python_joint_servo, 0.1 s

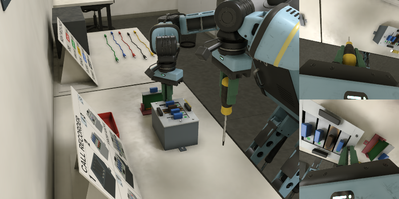R joints 108 23 -83 100 -96 94 -145, 479 -65 119, -1 1 -100, 66 -75 -1, 8. L joints 136 60 -85 110 -72 108 -126, 435 313 312, -1 0 -100, 1 -100 0, 29. Torso joints 415. Base. Camera 794 965 702, -20 -85 -48, -97 25 -4
right.servo_j([1.878, 0.410, -1.454, 1.741, -1.678, 1.643, -2.537])
right.gripper.move(0.008)
left.servo_j([2.378, 1.052, -1.477, 1.916, -1.251, 1.887, -2.208])
left.gripper.move(0.029)
torso.move(0.415)
base.move(0.000, 0.000, 0.000)

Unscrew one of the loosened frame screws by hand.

right.gripper.move(0.015)
left.gripper.move(0.000)
